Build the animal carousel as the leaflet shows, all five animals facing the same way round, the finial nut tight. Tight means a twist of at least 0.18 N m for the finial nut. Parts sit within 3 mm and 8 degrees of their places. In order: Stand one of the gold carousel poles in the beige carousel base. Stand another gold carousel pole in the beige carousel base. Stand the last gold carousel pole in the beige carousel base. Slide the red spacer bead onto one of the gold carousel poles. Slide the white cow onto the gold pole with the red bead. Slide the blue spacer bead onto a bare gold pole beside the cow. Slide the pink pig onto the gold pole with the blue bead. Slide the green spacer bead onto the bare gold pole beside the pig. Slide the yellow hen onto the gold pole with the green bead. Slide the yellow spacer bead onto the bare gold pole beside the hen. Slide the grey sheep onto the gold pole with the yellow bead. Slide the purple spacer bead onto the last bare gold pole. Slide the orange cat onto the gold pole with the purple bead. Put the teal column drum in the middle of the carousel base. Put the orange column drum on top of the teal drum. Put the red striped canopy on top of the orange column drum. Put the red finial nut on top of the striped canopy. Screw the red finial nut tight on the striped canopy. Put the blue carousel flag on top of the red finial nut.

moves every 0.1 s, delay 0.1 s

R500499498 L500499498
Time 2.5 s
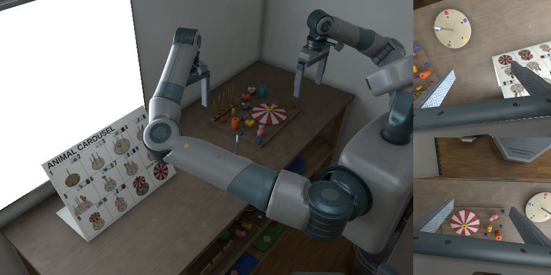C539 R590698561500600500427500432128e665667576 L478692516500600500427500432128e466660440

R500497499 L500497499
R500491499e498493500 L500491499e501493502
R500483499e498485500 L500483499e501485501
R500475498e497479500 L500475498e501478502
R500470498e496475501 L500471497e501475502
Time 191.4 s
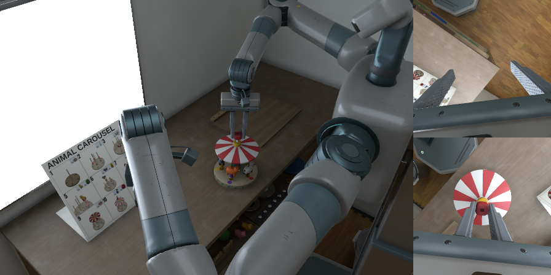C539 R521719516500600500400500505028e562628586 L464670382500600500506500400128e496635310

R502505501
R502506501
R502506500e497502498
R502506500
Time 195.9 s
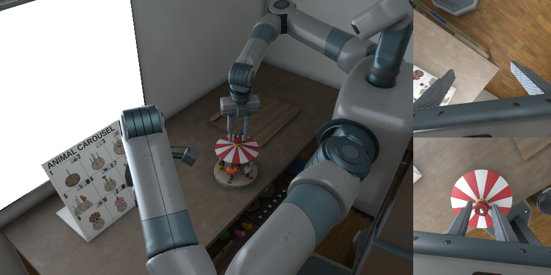C539 R521722516500600500595500531044e563635587 L464670382500600500506500400128e496635311

R501499500500432500500
R501500500500432500500e499497499
R501499500500432500500
R501499500500432500500e499495499
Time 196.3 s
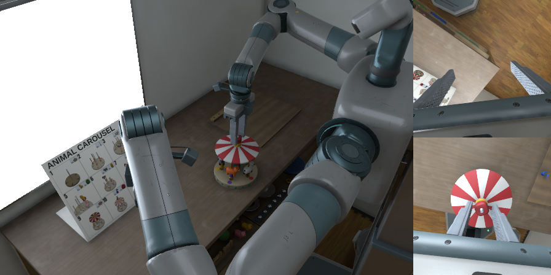C539 R520722516500600500539500592044e562633587 L464671382500600500506500400128e496636311

R501498500500431500500
R501499500500431500500e498496498
R502499500500431500500
R501499500500432500500e498496498
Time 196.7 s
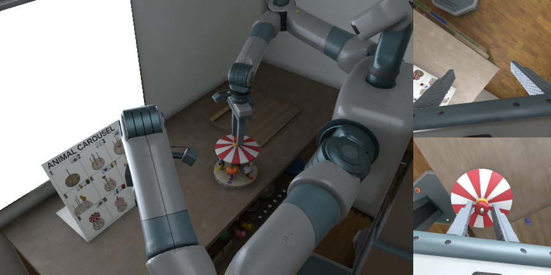C539 R520722516500600501455499589044e562632586 L464670382500600500506500400128e496636311

R501500500499432500500
R501500500499432500500
R502500500500432500500e499497499
R502499500500432500500
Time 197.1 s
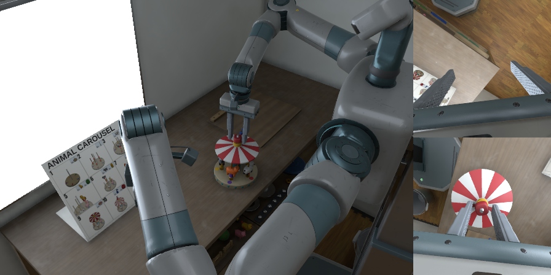C539 R520722516500600500403500525044e562631586 L464670382500600500506500400128e496635311

R502499500500431500500
R501499500500431500500e499496499
R501499501500432500500
R501498501500432500500
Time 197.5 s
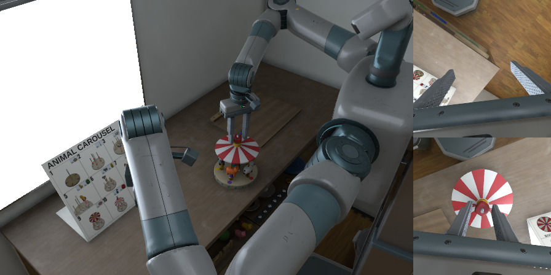C539 R521722516500600500418500443044e562629586 L464670382500600500506500400128e496636311

R501499500500432500500e498497498
R501499500500433500500
R502499500500451500500
R502499500500474500475
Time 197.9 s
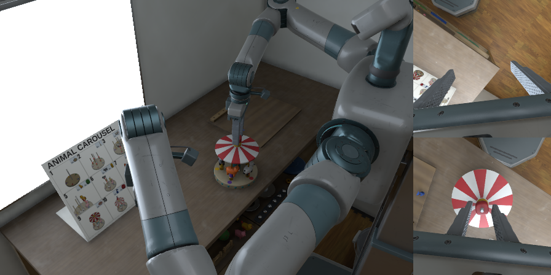C539 R521722516500600500483500402044e562628586 L464670382500600500506500400128e496636311

hold
hold
hold
R501500500500501500500
R501500500500519500500
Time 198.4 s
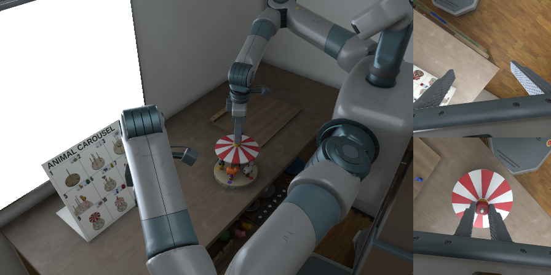C539 R521722516500600500490500401028e562628586 L464670382500600500506500400128e496636311

R501500500500542501500e499501499
R501500500500560501500
R501500500500567500500
R501500500500568500500e500503501
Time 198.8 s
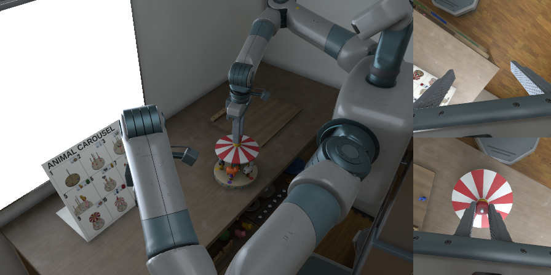C539 R521722516500600500442500419028e562629586 L464670382500600500506500400128e496636311

R501500500500568500500
R501500500500568500500
R501499500500569500500e501503502
R501499500500569500500
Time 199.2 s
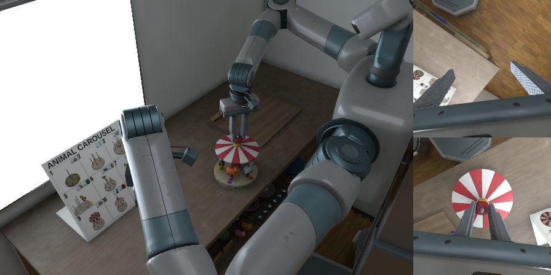C539 R521722516500600500400500491028e562630586 L464670382500600500506500400128e496635311

R501499500500569500500
R501499500500568500500e500502500
R502499500500568501500
R502499500500568501500
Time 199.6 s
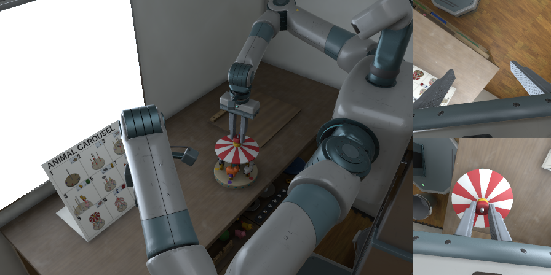C539 R521722516500600500428500569028e562631586 L464670382500600500506500400128e496636311

R502499500500569500500e500504500
R501499500500569500500
R501499500500569500500
R501499500500568500500e500504501
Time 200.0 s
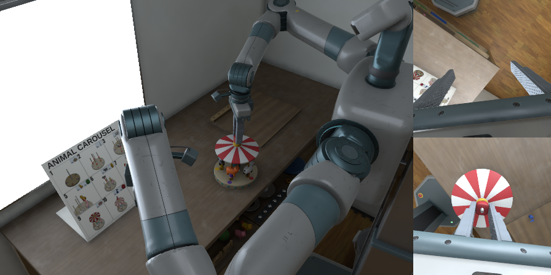C539 R520722516500600500505500600028e562633587 L464670382500600500506500400128e496636311

R501499500500568500500
R501500500500568500500e499502499
R501500500500569500500
R502500500500569500500
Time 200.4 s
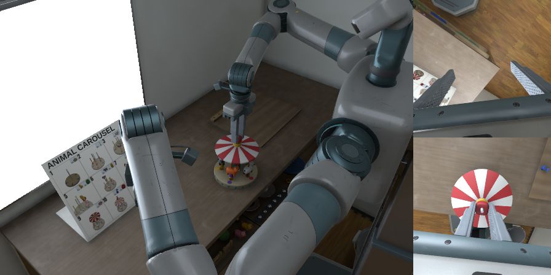C539 R520722516500600500579500562028e563634587 L464670382500600500506500400128e496636311

R502500500500567500500
R502500500500549500500e500502501
R502500500500526500500
hold
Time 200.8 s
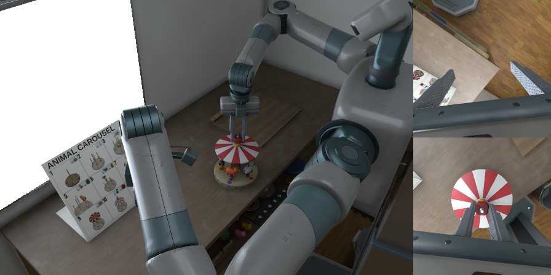C539 R520722516500600500600500494028e563635587 L464670382500600500506500400128e496635311

hold
hold
R502500500500500500516
hold
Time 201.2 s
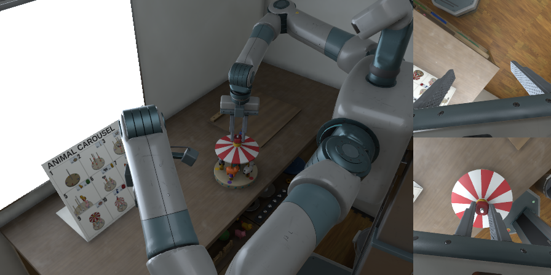C539 R520722516500600500600500490028e563635587 L464670382500600500506500400128e496635310

hold
R501499500
R501499500500498500500
R501499500500481500500
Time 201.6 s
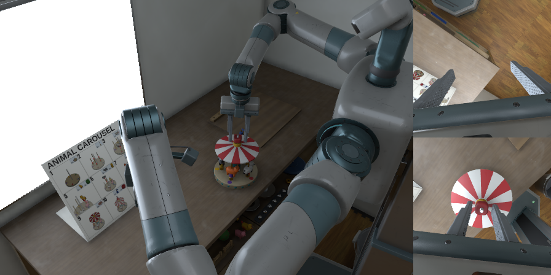C539 R521722516500600500600500491044e563635587 L464670382500600500506500400128e496635310

R501499501500458500500
R501499501500440500500e500497500
R501499501500433500500
R501499501500432500500e499495499
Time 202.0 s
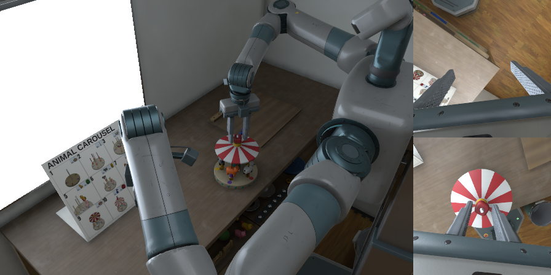C539 R520722516500600500586500551044e562634587 L464670382500600500506500400128e496636311

R502499500500432500500
R502499500500432500500e498495498
R502500500500431500500
R501499500500431500500
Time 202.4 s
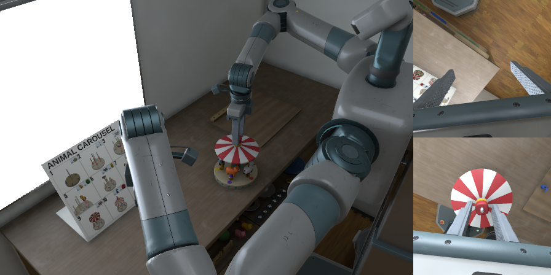C539 R521722516500600501518499598044e562632586 L464670382500600500506500400128e496636311

R501499500499432500500e501497501
R501499501499432500500
R502499501500432500500e500495500
R502500500500431500500
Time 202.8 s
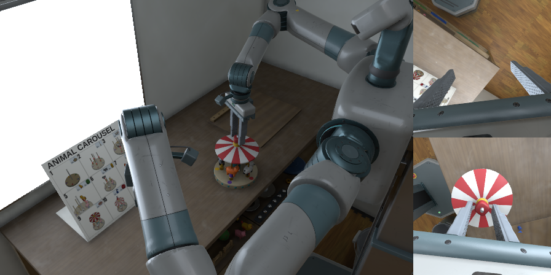C539 R521722516500600500438500578044e562631586 L464670382500600500506500400128e496635311

R502500500500431500500e498496498
R501500500500432500500
R501499500500432500500
R501498500500432500500e499496499
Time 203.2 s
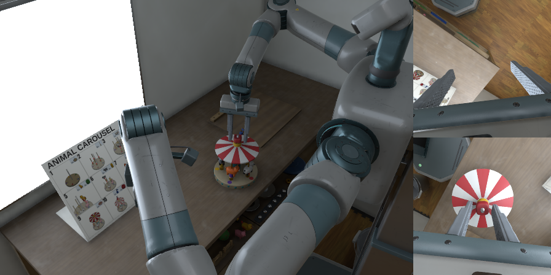C539 R521723516500600500400500504044e562630586 L464670382500600500506500400128e496635311

R501498500500432500500
R501499500500432500500
R502500500500431500500e499497499
R502500500500431500500
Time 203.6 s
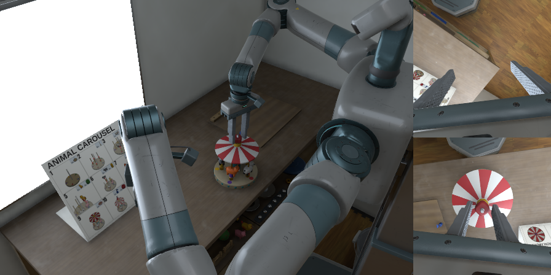C539 R521722516500600500431500427044e562629586 L464670382500600500506500400128e496636311

R502499501500433500500
R502499501500451500500
R501499501500474500475
hold
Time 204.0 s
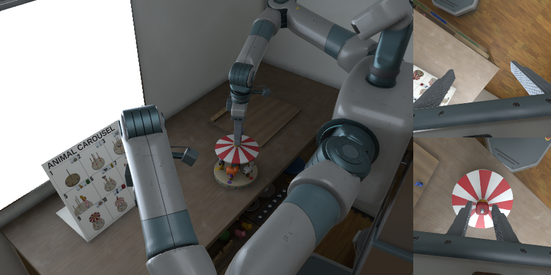C539 R521722516500600500489500401028e562629586 L464670382500600500506500400128e496635311

hold
hold
R501500500500502500500
R501500500500519500500e498498498
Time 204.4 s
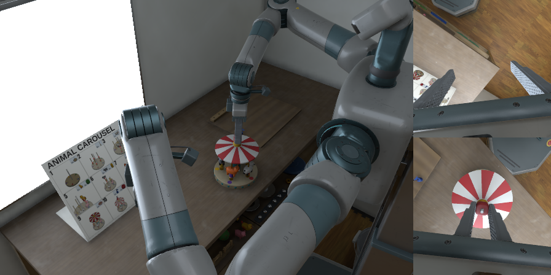C539 R521722516500600500490500401028e562629586 L464670382500600500506500400128e496635311

R501500500500542500500
R501500500500560500500
R501500501500567500500e500505501
R501500501500568500500
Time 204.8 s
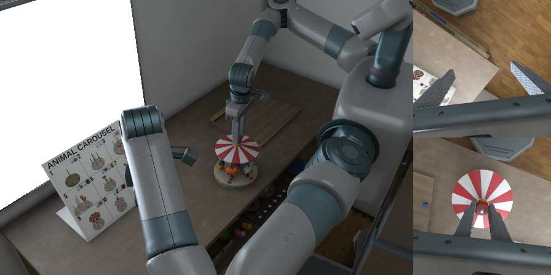C539 R521722516500600500433500425028e562629586 L464670382500600500506500400128e496636311

R501500501500568500500e499502499
R501500501500569500500
R501500501500569500500
R501500501500569500500e501504502
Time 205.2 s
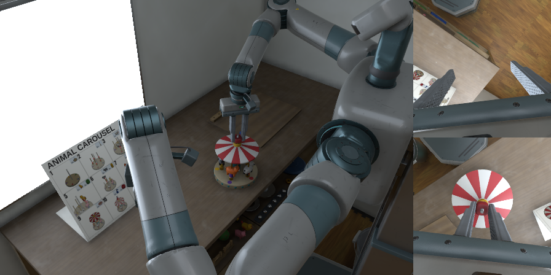C539 R521722516500600500400500502028e562630586 L464670382500600500506500400128e496636311

R501500501500568500500
R502500501500568500500
R502500501500568500500e499503499
R502500501500569500500
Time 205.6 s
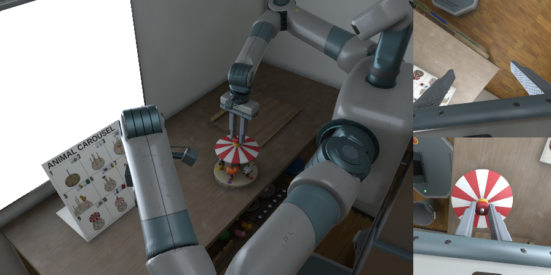C539 R520722516500600500435500576028e562632586 L464670382500600500506500400128e496636311

R503500501500569500500
R503500501500569500500e499504499
R503500500500568500500
R503500500500568500500
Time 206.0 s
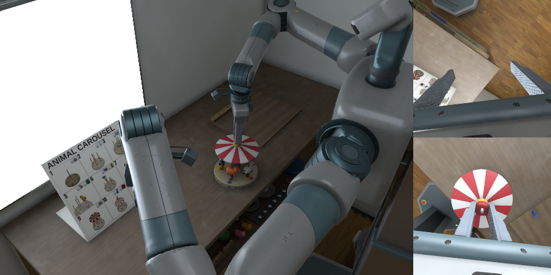C539 R520722516500600500516500599028e562633587 L464670382500600500506500400128e496635311

R503500500500568500500e499505499
R503500500500569500500
R503500500500569500500
R503500500500569500500e500503501
